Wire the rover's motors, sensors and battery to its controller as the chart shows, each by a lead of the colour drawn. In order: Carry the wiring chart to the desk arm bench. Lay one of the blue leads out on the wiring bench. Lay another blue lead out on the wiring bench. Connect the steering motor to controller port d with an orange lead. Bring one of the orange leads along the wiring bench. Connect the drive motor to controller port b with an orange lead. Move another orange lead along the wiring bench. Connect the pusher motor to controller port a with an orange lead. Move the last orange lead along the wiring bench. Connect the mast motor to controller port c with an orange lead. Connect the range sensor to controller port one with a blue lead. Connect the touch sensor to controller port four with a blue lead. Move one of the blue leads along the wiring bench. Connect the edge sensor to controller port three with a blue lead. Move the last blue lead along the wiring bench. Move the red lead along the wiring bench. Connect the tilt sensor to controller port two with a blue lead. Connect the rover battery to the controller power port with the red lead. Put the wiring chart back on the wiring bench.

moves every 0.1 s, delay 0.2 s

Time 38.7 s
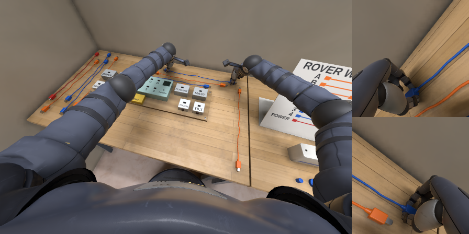C559 R587631391500600500526500596003t515534624i516559625m506544569r490540560l479540554e613572294 L490631418470595509472500404003t515467624i516441625m506456570r490460562l479460556e458575322

Lm500500497r500499497l500500498
R499494499t502516495i502484495m500500497r499501498 L499495499t502484495i503516495m500500497l500499498
R497482498t503517494i503483494m500501498r499501499l500501499 L498483497t502483494i503517494m500500497l500499498
R493469494 L495470493t501488496i501512496m500500497r500499499
R487462487m500501499r500501499 L489462486t501492498i500507498m500499498l500499499
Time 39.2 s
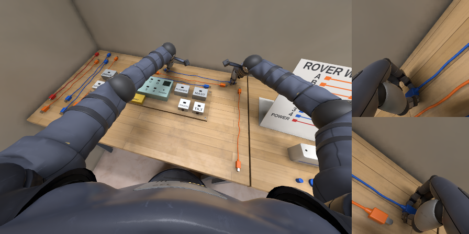C559 R586631391500600500526500597003t515534624i516559625m507544565r490541557l479541552e613572294 L490631418470595508472500404003t515466624i516441625m507456566r490459558l479460553e457575322

R480462479e511484494 L482462479i501508498r499499499
R472466472e509484496 L475466472t501489497i502510497r499499499
R468473467 L469473467t501488496i502513495e447501492
R465480464 L465479463t502486496i502514495r500499499
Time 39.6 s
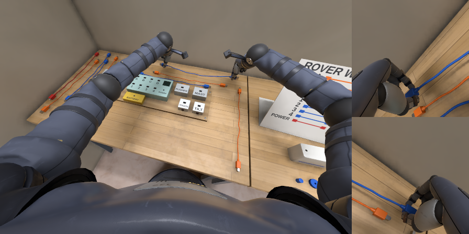C559 R580614384500600501526499596003t516534624i517559626m507545563r490542556l478542551e618565291 L485614411470595509472501404004t515467624i516440626m507455563r490458557l478458551e437576322

R463485463 L464486462t502484495i502515494
R462490462 L464490461t502482494i503517494
R461494461 L463494461
R461497461 L462497461
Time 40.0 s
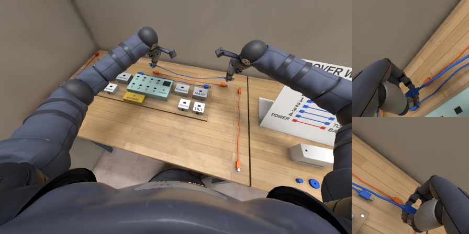C559 R566607371500600501526499596003t516534624i517559626m507545563r490542556l478541551e619563290 L472607397470595509472501404004t515466624i516441625m507455563r490457556l478458551e420577317

R461499460 L461498461t502483494
R461501460e485503514 L461500461e456495468
R461502461e481503516 L462501461
R461502461e476506518 L462503460
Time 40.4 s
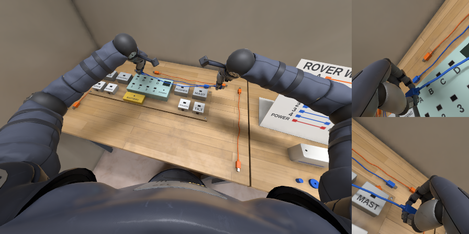C559 R550605354500600501526499596003t516534624i517559626m507545563r490542556l478541551e616565293 L456605380470595509472501404003t515466624i517441626m507455563r490457556l478458551e400578306

R462504460e473507519 L462504461
R463506460e469497522 L462505461
R463507461e465484525 L463507461
R464511461e461480525 L463511461t503485495i502515494
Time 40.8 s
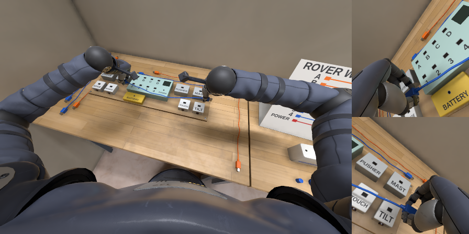C559 R533606336500600501526499596003t516534624i517559626m507545563r490542556l478541551e606567301 L439606363470595509472501404003t515466624i517441626m507455563r490457556l478458551e382574289

R469519465e461482521 L468520465t502490497i501510496
R479530471499501500500e467485516 L476531472t502492498i500509497
R489537480e475489511 L485537481t501493498i500508498
R496539488e485503505 L492538489
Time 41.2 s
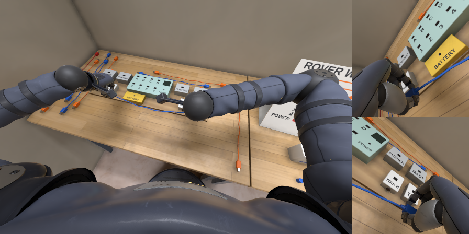C559 R518611320500600501526499596003t516534624i517559626m507545563r490542556l478541551e591560311 L424611347470595509472500404003t516466624i517440626m507455563r490457556l478458551e369562268

R499534494e493512501 L497534494m500500501
R500527497 L499527497
R500517499 L500517499
R500507499 L500507499
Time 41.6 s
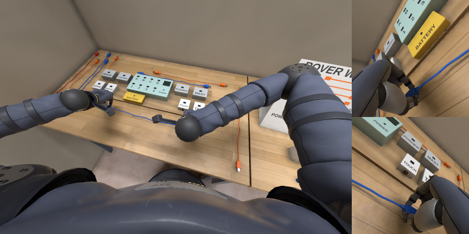C559 R515627314500600500527500596003t516534624i517559626m507545563r490542556l478541551e582560313 L419627341470595508472500404004t516467624i515440626m507455563r490457556l478458551e367560262

hold
Lt501490497i502510496
L500501500t501489497i502512496
Rt502509498i501491497 Lt501494498i501506498
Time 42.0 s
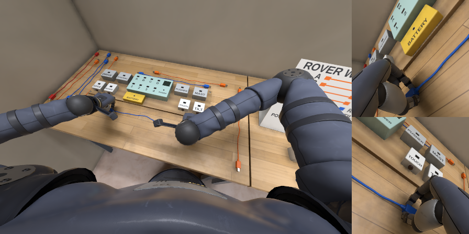C559 R515631313500600500527500596003t516534624i517559626m507545563r490542556l478541551e582563313 L419631340470595509472500404004t516467624i515440626m507455563r490457556l478458551e368562262

Rt500499500i500499500 Lt500501500i500500501
Rt500499500i500502500 Lt500502500i500498500
Rt500498500i500503500 Lt500502500i499496500
Rt500497500i500504500 Lt500503500i499495500
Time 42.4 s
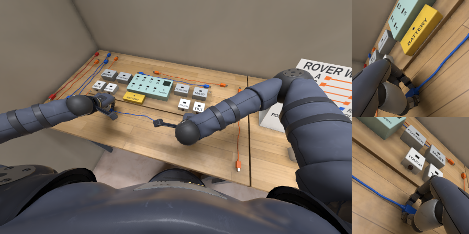C559 R515631313500600500527500596005t516533624i517560626m507545563r490542556l478541551e582563313 L419631340470595509472500404005t516468624i516440626m507455564r490457556l478458551e368562262

Rt500495500i499506500m500500502r500499502l500499501 Lt500505500i499492500m500500502r500501502l500501501
Ri499506500m500501504r500497503l500499504 Lt500506500r500503503l500500503
Ri498505499m500498507r500499506l500499503 Lt500506500i500494500m500502505r500502506l500501503
Ri499502500m500498508r500500504l501499505 Lm500501504r500501504l501502506
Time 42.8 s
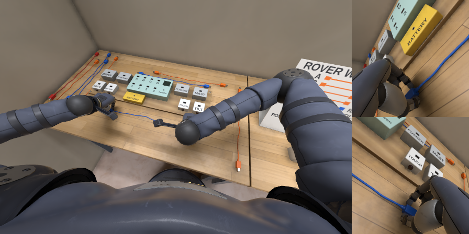C559 R515631313500600500527500596011t516529624i516564626m507545563r490542557l478541551e582563313 L419631340470595508472500404010t515471624i515436625m507455564r490458556l478459551e368562262

Ri500499500r500499503l501499504 Lt500503500m500502505r500500503
Ri500498500r500500502l501499504 Lt500497500i500502500m499500506r500500505l501501504
Rm499500502r500500502l500500502 Lt501490498i501508498m499500503r500500502l500500501
Rr500500502 Lt501484496i502514496m500499498r500499498l500499498
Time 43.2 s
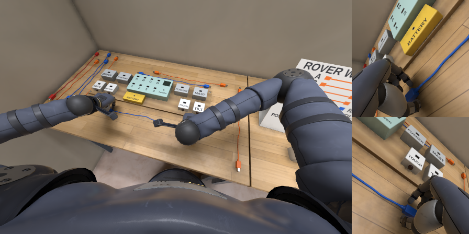C559 R515631313500600500527500596014t515527624i515569626m507543572r490540562l479539557e582563313 L419631340470595508472500404017t515476624i515431625m507457569r490460562l479461557e368562262

Rr500500502l500500501 Lt501484496i502515496m500500497r500500497l501500497
Rm500501501 Lt501493498i501507498m500500497r500500497l501499497
R500500500t500499500i500501500 Lt500501501i500499501m500500498
R500492501t500498500i500502500 L501492501t500501500m500500499
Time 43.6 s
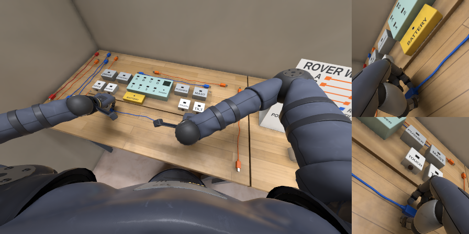C559 R515631313500600500527500596014t515527624i515567625m506543574r490540565l479539559e582563313 L419632340470595508472500404003t516466622i516439623m506457570r490460562l479460557e368562262

R501479502 L501479502t500499500i500500499m500500501r500500501l500501501
R504467507 L502466507t500500499i500500499
R508460513499500500500e517471498 L505459514499499499500
R513460523e523469494 L508460524498499498500
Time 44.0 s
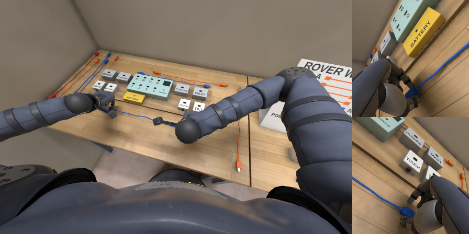C559 R515627314500600500527500596016t515525624i515569625m506544574r490540566l479539560e583561313 L419628341470595508472500404005t516468623i516438624m506457569r490460561l479460555e367561262

R518464532498500500500 L511464534497500498500
R522472539498500501500 L514472541497500498500
R525480543498499501500e533483483 L516479546497500497500
R526486546498499501500e527488484 L517486548497500497500e527517546
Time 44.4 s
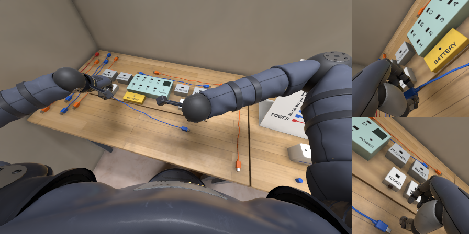C559 R520611323500600498527502596017t515525624i515569625m506544574r490540566l479539560e593549311 L422611351473596506473498404006t516468622i516438623m506457570r490460562l479461556e370564270

R526491547498500501500e521495487 L517491549497499497500
R527495547498500501500e515498490 L516495550497499497500
R527499546498500501500e512500492 L516500549497500497500
R527502547498500501500e507501495 L516502549497500497500
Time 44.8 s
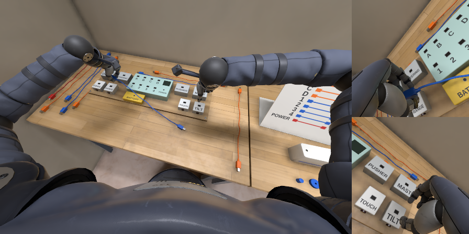C559 R533604345498600494526506596017t515525624i515569625m506544574r490540566l479539560e606544303 L431604374478598500474494404006t516468622i516438623m506457570r490460562l479461556e385572294

R527506547498500500500 L516505549497499497500
R525510546498500500500 L516510549498499497500
R524516544498500501500 L515516547498499497500
R521523538499500501500 L513523541498500497500
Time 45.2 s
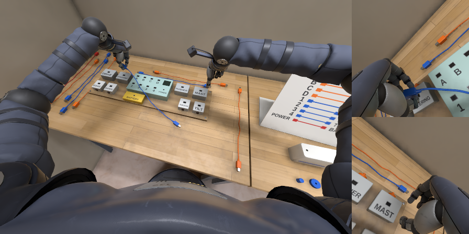C559 R543604363498600490526510596017t515525624i515569625m506544574r490540566l479539560e607544302 L437604392482598494473489404006t516468622i516438623m506457570r490460562l479461556e398572306

R516528531499500501500 L510527533499500498500
R509528521e490512506 L506528523500499499500
R504526512500500500500 L502526514500499499500
R501519505 L499519506
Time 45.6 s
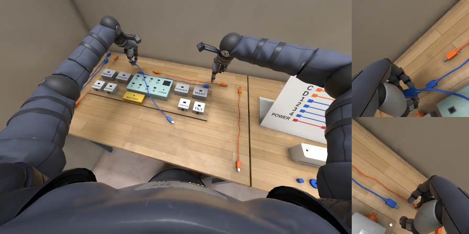C559 R553614381496599487526514596017t515525624i515569625m506544575r490540566l479539560e603551305 L444614411487599489473486405006t515468622i516438624m506457570r490460562l479461556e420571319

L499510502i500499500
R500501500
hold
Lt500500501
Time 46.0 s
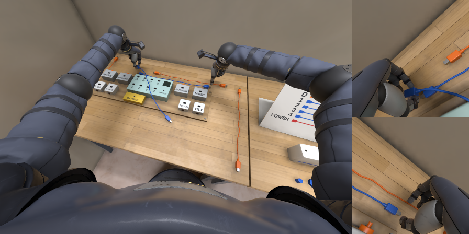C559 R554622383496599487526514596017t515525624i515569625m506544575r490540566l479539560e602555306 L444622414488599489473486405006t515468622i516437624m506457570r490460562l479461556e423572320

Li500501500
hold
R500500500
Rt500502500i500498500 Lt500503501i499495502m500500505r500500504l500500503
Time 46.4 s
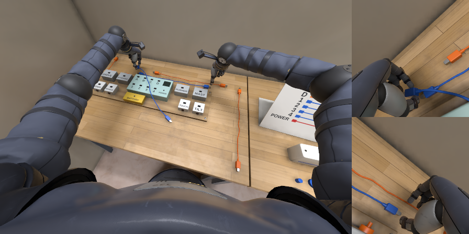C559 R554622383496599487526514596017t515525624i515569625m506544575r490540566l479539560e602555306 L444622414488599489473486405007t515469623i516437624m506457570r490460562l479461556e423573320

R494504500t500503499i500497499 L504503497t500501500i499496501m500500504
R487509500t500501500i500499500 L510509493t500496500i500502500m500500501r500500502l500500501
R484514500t500502500i500498500 L512515492t501491498i501509498m500500497r500500497l501500497
R486517501t500506499i500494499m500500498r500501499l500500499 L510518493t500503501i500498501m500500501r500500501l500500501
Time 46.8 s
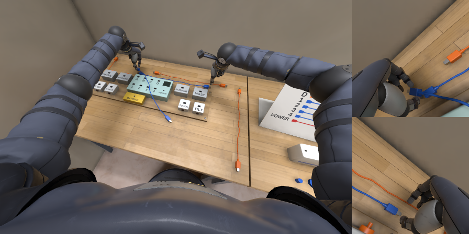C559 R553623384496599487526514596015t515526624i515568625m506544574r490540566l479539560e601555306 L445622414488599489473486405010t515470624i516433625m506457573r490460565l478461559e423573319

R491518501t499500500i499500500m500500499r500500499l501500500 L507518495i499497501l500500502
R495516500t500501500i500499500r500500501 L505517497r500500502l500500502
R498511500t500498501i500502501m500500501 L502516497i499495501
Rt500502500i500498500r500500501 Li499494502
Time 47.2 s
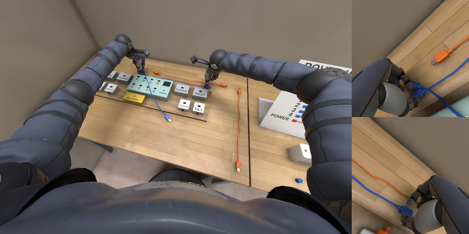C559 R547630384496599487526514596010t515529624i515565625m506544573r490540565l479539559e596560309 L449628411488599491474488404008t515470624i516438624m506457574r490460566l478461559e422578318

R500502502499500500500t500499500i499500500 L500515498497500500500i499492503
Rt500501500i500499500 Lt500497500
Rt500504500i500496500 Lt500494500i500498502
Lt500494500i500499502
